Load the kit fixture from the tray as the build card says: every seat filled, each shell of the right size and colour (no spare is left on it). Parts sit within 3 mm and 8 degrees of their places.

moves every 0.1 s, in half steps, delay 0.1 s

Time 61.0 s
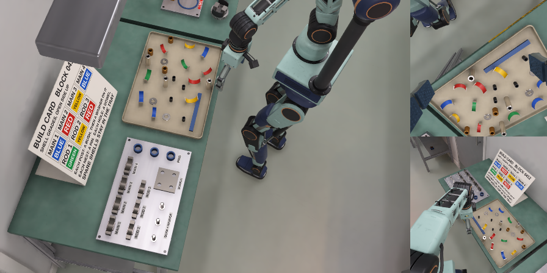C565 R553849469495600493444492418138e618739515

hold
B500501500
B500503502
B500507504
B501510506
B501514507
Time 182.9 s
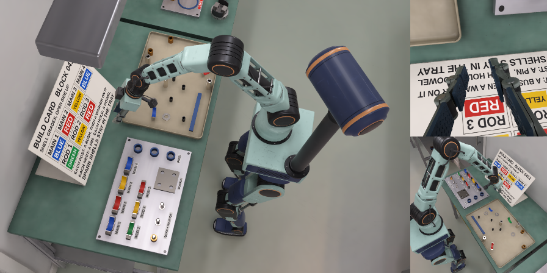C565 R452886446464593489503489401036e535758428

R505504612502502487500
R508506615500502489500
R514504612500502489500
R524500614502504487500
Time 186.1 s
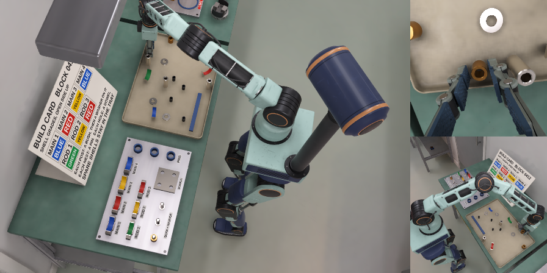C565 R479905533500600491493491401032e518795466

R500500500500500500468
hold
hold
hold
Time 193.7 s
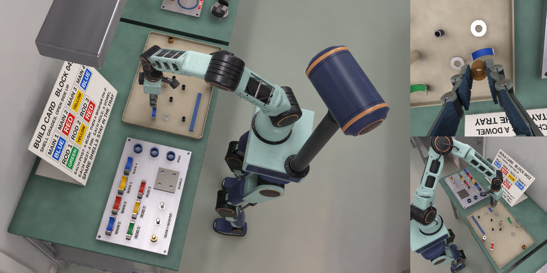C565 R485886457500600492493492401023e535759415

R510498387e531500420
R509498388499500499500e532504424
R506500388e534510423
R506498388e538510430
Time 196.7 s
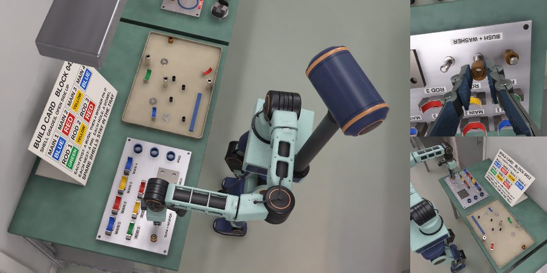C565 R494889346502600491493492401023e580815339

R500512500
R501514499
R501516499
R500524500
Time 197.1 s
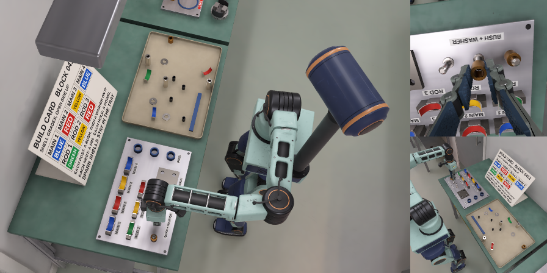C565 R494892346502600491493491401023e579816339

R500526500
R501530501
R500530503
R500524503
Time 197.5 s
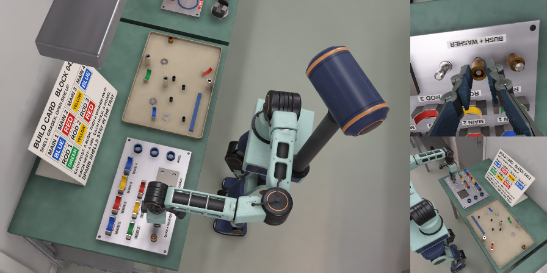C565 R494897346502600491493492401023e579818339

R497514503e494514500
R497506503
hold
hold
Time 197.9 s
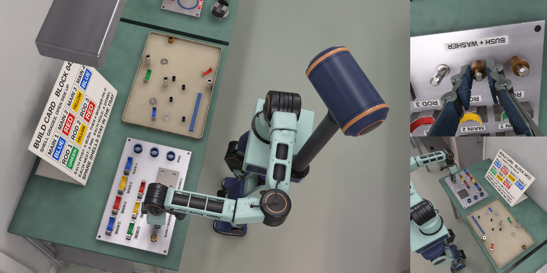C565 R494901346502600491493491401023e579821339

R497502503500500500515
R497502503500500500513
hold
hold
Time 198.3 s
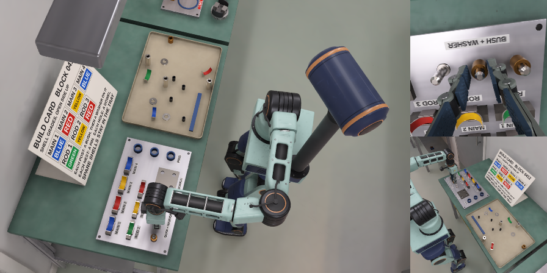C565 R494901347502600491493491401035e579821339

hold
hold
hold
hold
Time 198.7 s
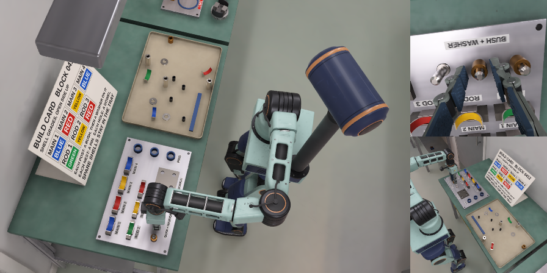C565 R494901347502600491493491401037e579821339

hold
hold
R501486499
R503468497
R503450500500500500505
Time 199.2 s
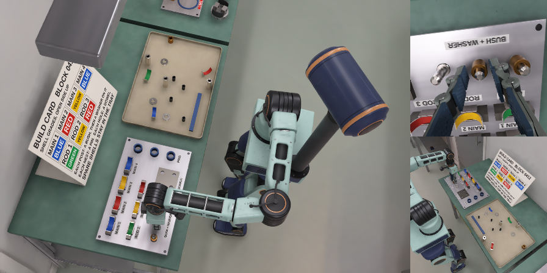C565 R494900346502600491493491401036e579820339

R501442504
R501452518500496500500e504478501
R501464535500492500500e499486501
R502482565501486499505e491488503
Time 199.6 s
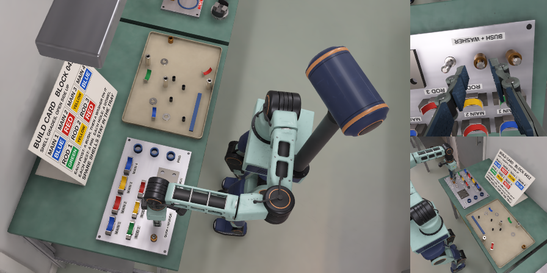C565 R494889348501600491494491401036e580814339

R501494591500482500504e483486505
R503498609500480500497e476488507
R501498616500480500500e466492508
R501500616500478500500
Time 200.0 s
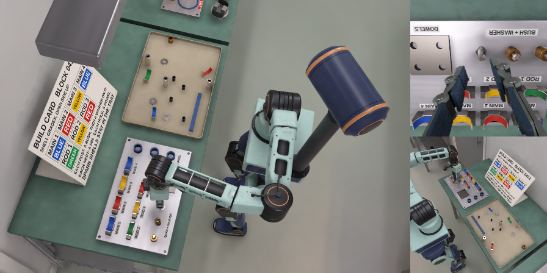C565 R495887366502600491506491401038e577811340

R501502613503478500500
R501500613503478500500e447490518
R501498613501478499500e442490520
R502498615500478500500e436490526
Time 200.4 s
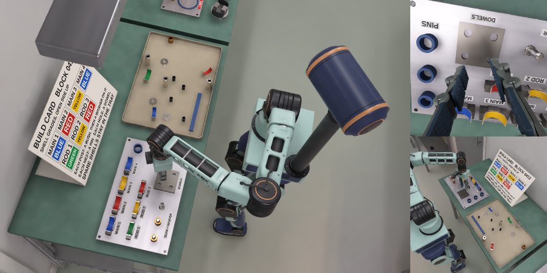C565 R495887391504600491523490403038e566808344

R504500610501478501500e437488530
R504502613503478500500e430488537
R502502615503478500500e426494541
R501502610501478501500e426496547
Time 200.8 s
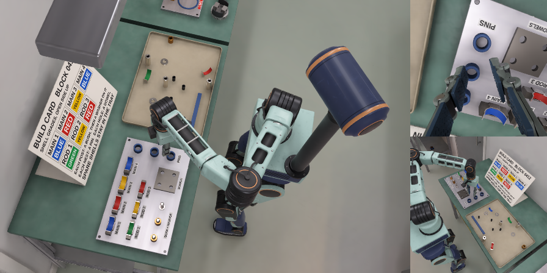C565 R497887416505600491538490408038e551805351

R502498612501478501500e424492557
R503496609501478499500e428488561
R502496612501476499500e428488570
R502498615501476501500e429490579
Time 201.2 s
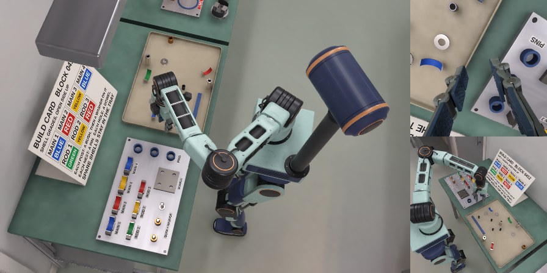C565 R497886440506600492553490416038e535803363

R504500616501478501500e434492584
R504500610501480501500e441494585
R504500610501478501500e446496588
R500502609501478501500e452500591
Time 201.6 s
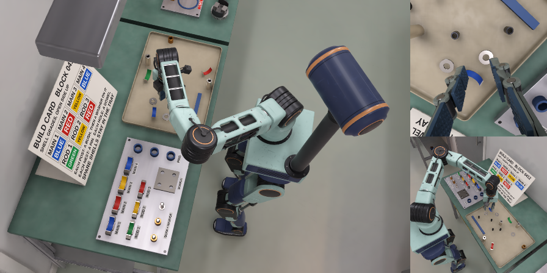C565 R498886464507600493566490426038e520801382

R497502606501478501500e459502593
R498502605501478501500e466500594
R501500608501478501500e472500597
R502500612501478501500e476506601
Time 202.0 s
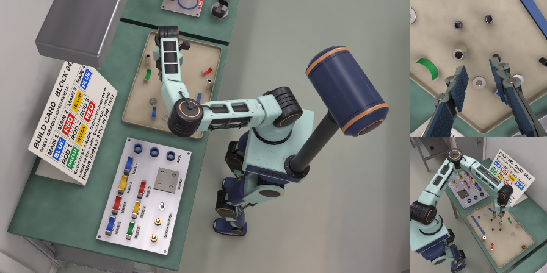C565 R498887488507600494578490438038e510801404

R505502615501478501500e481510604
R502500615501478501500e490510605
R501498616501478501500
R502498615501480501500
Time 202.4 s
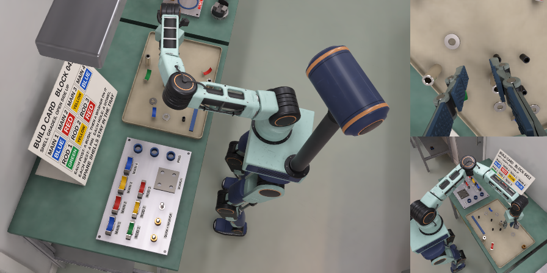C565 R499887513508600495587490452038e506803428

R502498615503480503500
R501500610503478503500
R500502603503480503500e521524597
R500506583501484501500e521524577
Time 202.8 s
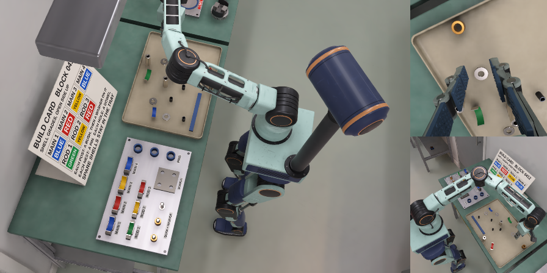C565 R500886538509600496594491467038e509805452

R499514559501488501500
R497530531
R496544513503498503500
R497546503
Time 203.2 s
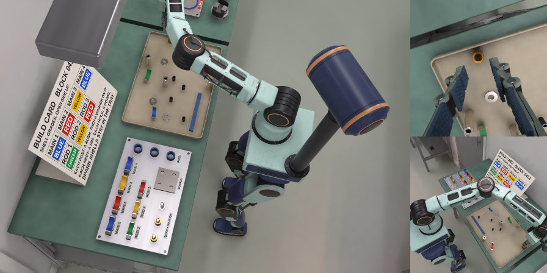C565 R500890552509600497597491476038e513810466

R501536499
R500520497
hold
hold
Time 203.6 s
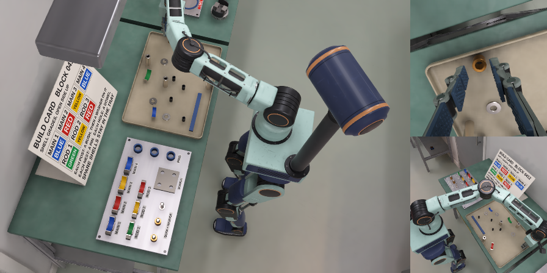C565 R500898552508600498597492476038e513814466

hold
R500514497
R500528494
R501530496
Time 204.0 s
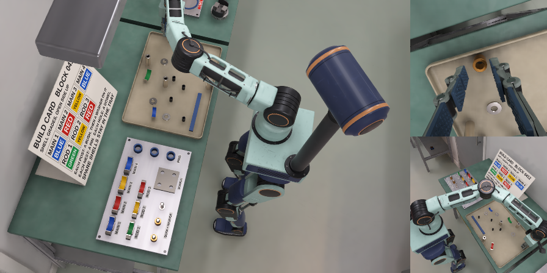C565 R500899551508600498597492476038e512814466

R503522497
R503518497
R500512500
R500506500
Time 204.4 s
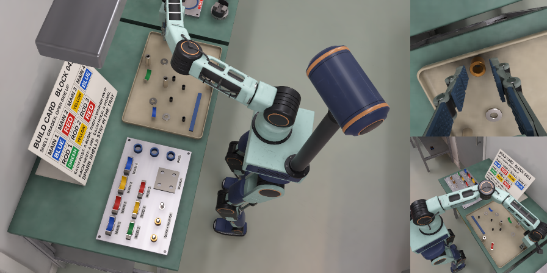C565 R500904551508600498597492476038e512816465

hold
R500500500
hold
R500500500500500500462
R500500500
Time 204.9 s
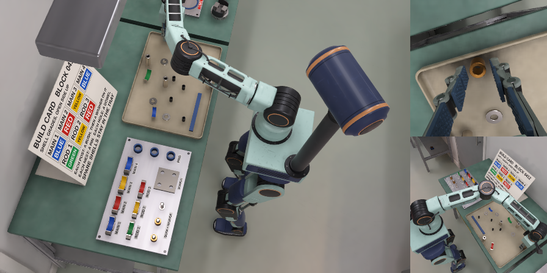C565 R500905551508600498597492476038e512817465

hold
hold
hold
hold
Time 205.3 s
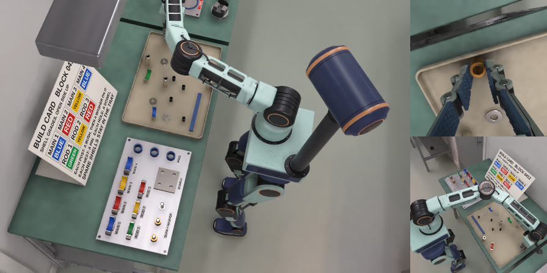C565 R500905551508600498597492476023e512817465

R500498500
R500490500
R500478500
R499464501
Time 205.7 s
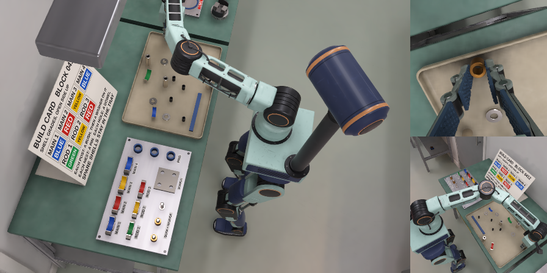C565 R500904551508600498597492476023e512816465

R499456501
R500460500
R501470499
R501484499
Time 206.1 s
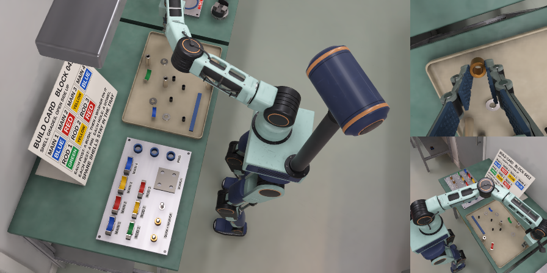C565 R500895551508600498597492476023e512812465

hold
hold
R501486501
R500472500
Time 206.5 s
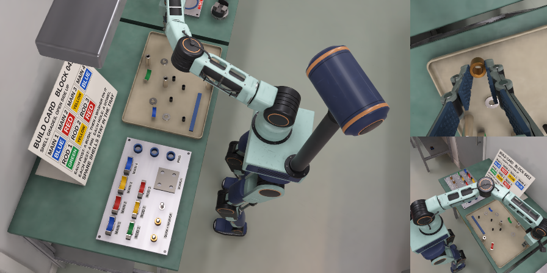C565 R500894551508600498597492476023e512811465

R499462493
R497460480e495484477
R499470456
R501486432
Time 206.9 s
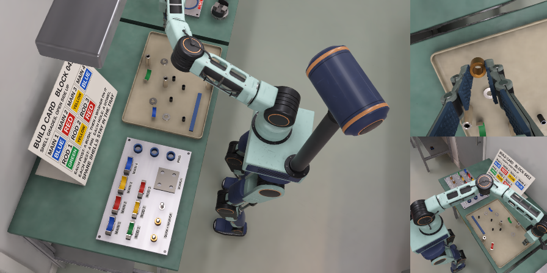C565 R500886548507600498597492476023e512807462

R500498408
R497502391
R496500387499500496500e486484394
R499498387e493486390
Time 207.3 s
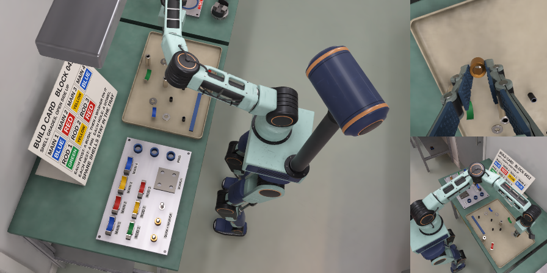C565 R500885527507600499597493476023e508802443

R502500393e500490397
R500502394499500499500e507490398
R497500394e514488400
R495496391e521488401
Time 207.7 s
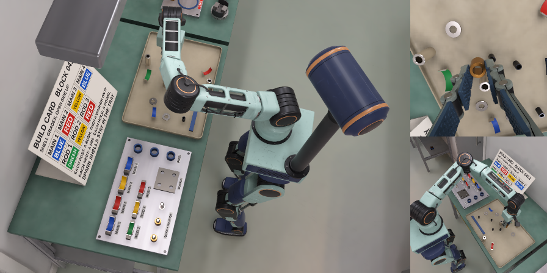C565 R500885504508600499597492476023e508799420

R497496391e527490401
R500500388e536490399
R499504387e541496402
R499506384e547500402
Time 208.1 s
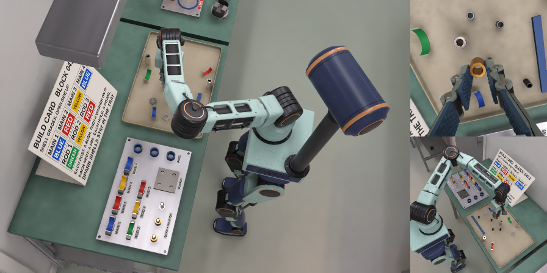C565 R499885480508600499597492476023e514797397

R499500387e554498406
R500496385499500499500e562496409
R502496384e569498413
R500496385e573502421
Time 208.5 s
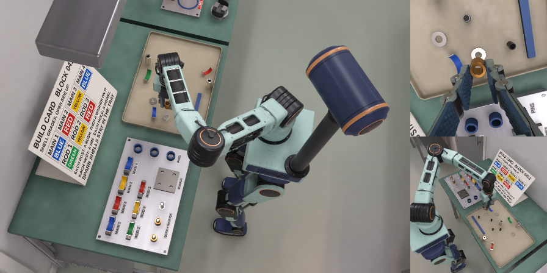C565 R499885455508600499597492476023e526797376

R499498387e575504428
R499498392e573504438
R495498394499500499500e572504445
R493500392e570508452
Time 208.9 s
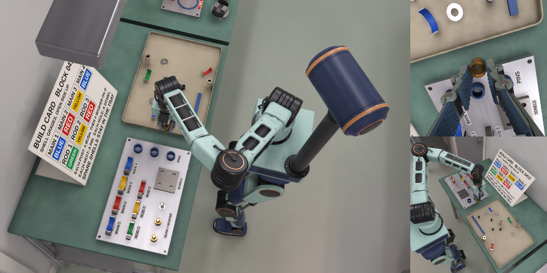C565 R499885431509600499597491476023e543797359

R493502390e570510457
R496502390e570508463
R497500391499500499500e568506467
R499500390e563510473
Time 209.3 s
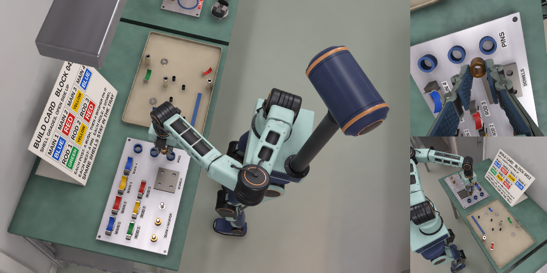C565 R498885407509600499597491476023e559800349

R497502391e560512475
R499502392e551512481
R499502390e547510485
R500500391e544508488
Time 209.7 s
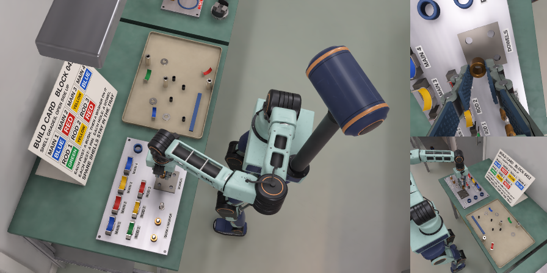C565 R497885383510600500596490476023e571803344

R502500404e536508491
R501502421
R501506449
R499508470
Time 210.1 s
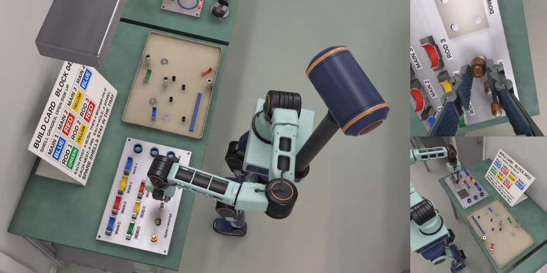C565 R498886364510599499596490476023e579805341

R500512489
R500516497
R500512500
R500504500
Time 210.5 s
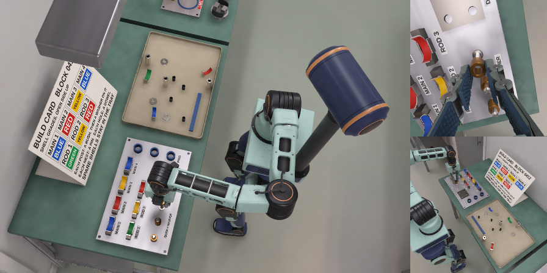C565 R498888361510599499596490476023e580806341

hold
hold
R501506501
R501512501
R499512501
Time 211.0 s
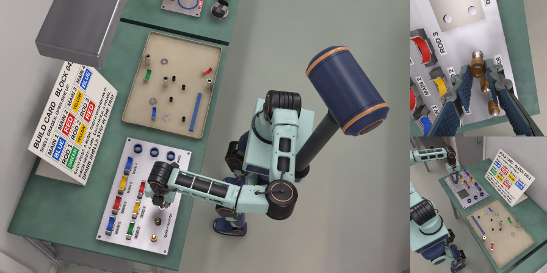C565 R498890361510599499596490476023e580806341

R499510501
R500512500
R500516500
R500522500
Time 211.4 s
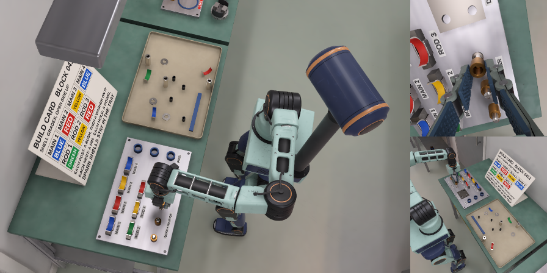C565 R498892361510599499596490476023e579807341

R500526500e497518497
R501528499e501522496
R501528499
R503522500
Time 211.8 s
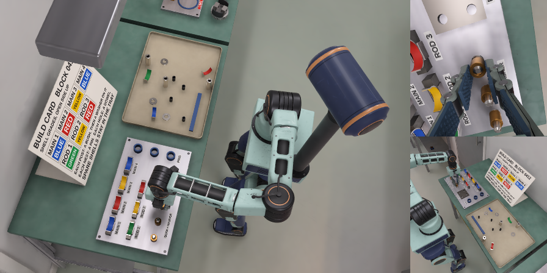C565 R498898361510600499597490476023e579811340

R503514500
R503508500
hold
hold
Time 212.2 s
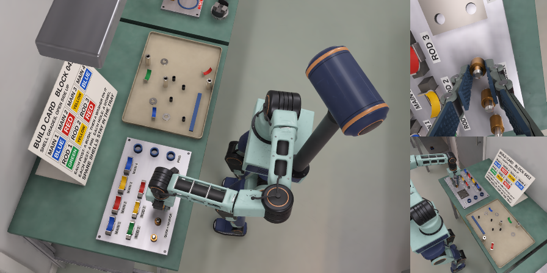C565 R498901361509600499597491476023e579813340

hold
R503500500501500499515
R503500500501500499513
hold
hold
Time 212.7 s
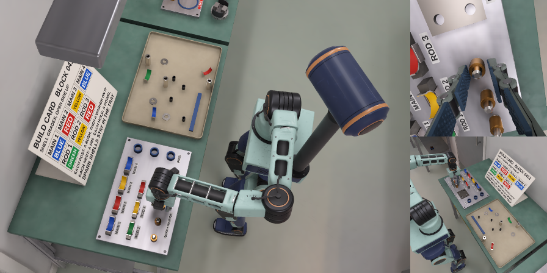C565 R498901361510600499597490476036e579813340

hold
hold
R497488500500500500509
R497474500
R500468503
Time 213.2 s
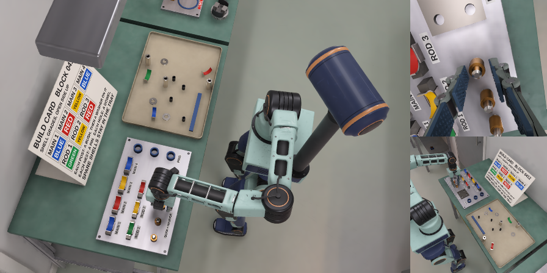C565 R498900361510600499597490476038e579812340

R504468510500502500500
R511478531500506500500e504490501
R516492551500512500500e503496500
R520500575500516500500e496496501
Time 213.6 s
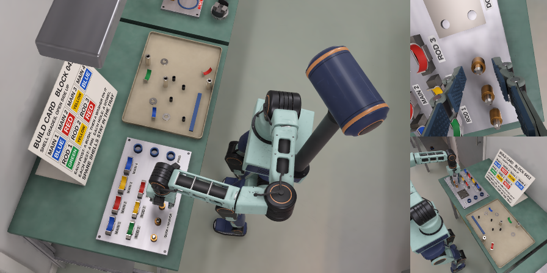C565 R499894364510600499596490474045e580809340

R523502592500520500500e484494504
R520502604500522500500e474492505
R515500608500522500500e460494508
R511500609500522500500e447498512
